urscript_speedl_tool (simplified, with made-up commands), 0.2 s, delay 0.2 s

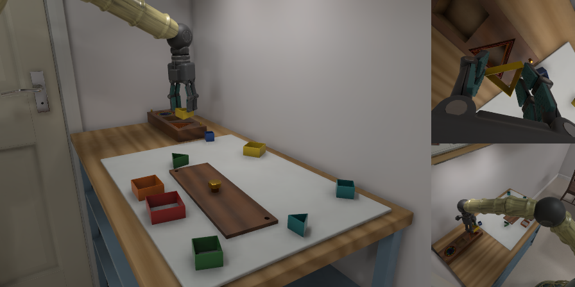R -117 243 1134, 1 100 0, 86 -1 -50, 56. Base. Camera 358, -1 32 95, 100 2 0

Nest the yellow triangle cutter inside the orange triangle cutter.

speedl(in_tool([0.009, -0.025, 0.025, 0.00, 0.00, 0.00]), a=5)
rq_move(138)
set_base([0.000, 0.000, 0.00])
